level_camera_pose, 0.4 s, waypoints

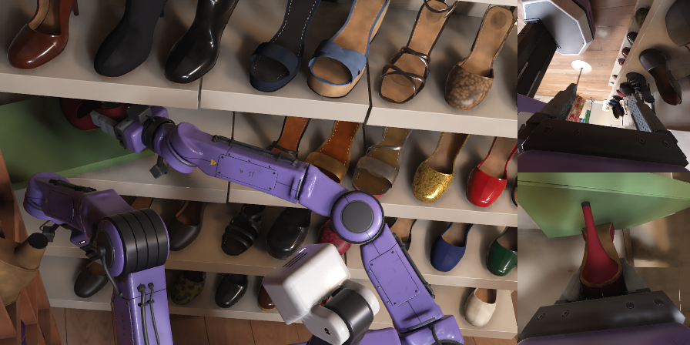R -188 1074 918, -76 26 60, -62 -1 -78, 56. L -142 1269 723, 67 74 -5, 7 0 100, 94. Camera 1479, 8 80 59, 99 -10 0
R453769480424526560438499422056 L464817431567574495507500600094

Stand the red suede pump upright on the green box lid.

R453768480424526560438499422088
